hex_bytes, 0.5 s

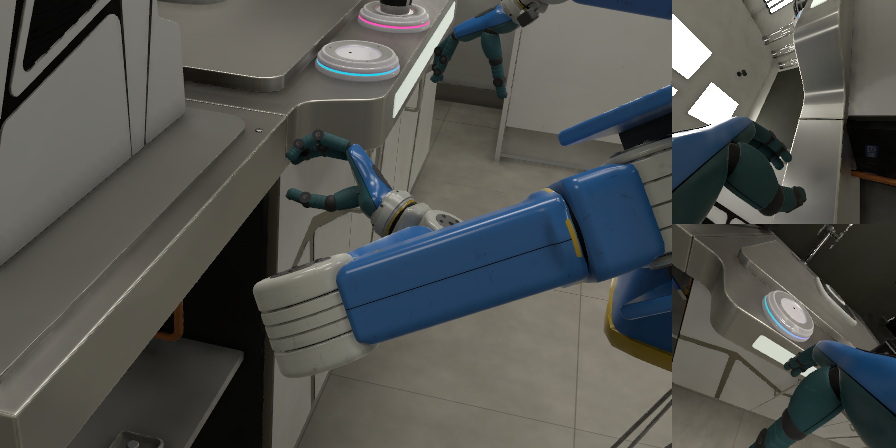R 247 472 1352, 0 100 0, -84 0 54, 96, tips 15 -12 123, 21 106 124, 4 106 125. L -21 508 1045, -96 20 22, -1 72 -69, 35, tips 15 -22 124, 21 -72 125, 4 -72 125. Base. Camera 1372, 3 48 87, 100 -6 0

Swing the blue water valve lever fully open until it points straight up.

800804A7B80080080000080080080080080080080080080099D9C3879800800800A13800800800800800800800800800800800800
